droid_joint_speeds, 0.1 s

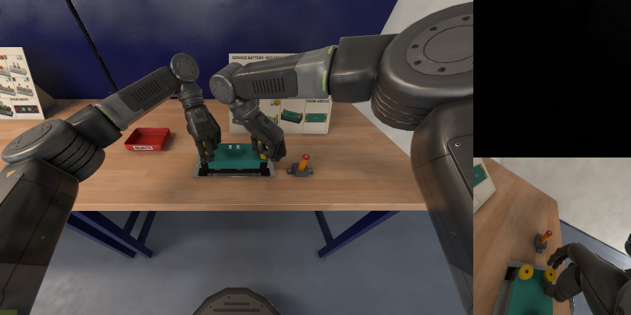R joints 129 2 -123 71 122 -109 167, 509 -85 82, 0 0 -100, -38 -92 0, 34, tips 15 22 124, 24 72 125, 7 71 125, -10 40 66, -22 39 60. L joints 101 21 -78 63 123 -111 -97, 510 103 81, -1 0 -100, 87 50 0, 34, tips 15 -22 124, 24 -71 125, 6 -71 125, -9 -40 66, -22 -39 60. Torso joints 180. Base. Head 0 36. Camera 166 1 413, 70 0 -71, 0 -100 0

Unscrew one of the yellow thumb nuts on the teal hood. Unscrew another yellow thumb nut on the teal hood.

[-0.01, 0.00, 0.00, 0.00, 0.00, 0.01, 0.00, 0.74, 0.000, 0.015, 0.000, 0.000, -0.012, 0.000, 0.000, -0.010, 0.000, 0.000, 0.000, 0.000, 0.000, 0.000, 0.000, 0.04, 0.01, -0.10, 0.00, 0.06, 0.04, -0.03, 0.73, 0.000, -0.011, 0.000, 0.000, 0.012, 0.000, 0.000, 0.010, 0.000, 0.000, 0.000, 0.000, 0.000, 0.000, 0.000, 0.003, 0.000, 0.000, 0.00, 0.00, 0.00]
